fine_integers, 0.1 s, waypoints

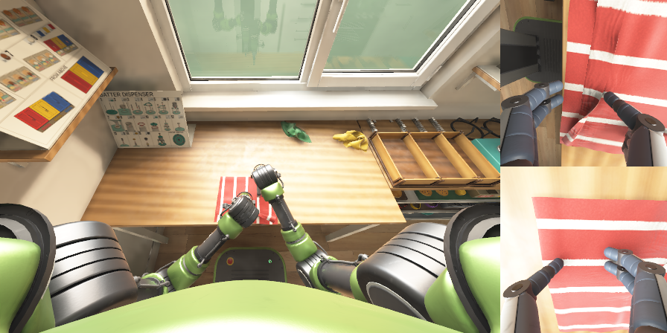R 450 -49 798, -2 0 -100, -100 -6 2, 60, tips 0 -39 145, 12 38 146, -12 38 146. L 314 21 805, -6 0 -100, 100 2 -6, 60, tips 0 39 145, 12 -38 146, -12 -38 147. Base. Head 0 58. Camera 101 0 1549, 53 0 -85, 0 -100 0
44992,-4856,79847,22764,-21466,-213,5961,0,-3859,14548,1152,3797,14649,-1151,3826,14648,31377,2097,80497,-21659,-22200,648,5975,0,3888,14513,1151,-3811,14630,-1152,-3783,14697,0,0,0,-13,10129

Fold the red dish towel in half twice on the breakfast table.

46250,-4849,79834,22757,-21454,-218,6165,0,-3980,14467,1152,3903,14616,-1152,3871,14635,30512,2134,80470,-21649,-22211,656,6098,0,3892,14508,1151,-3820,14623,-1152,-3792,14691,1,-22,4,22,10125
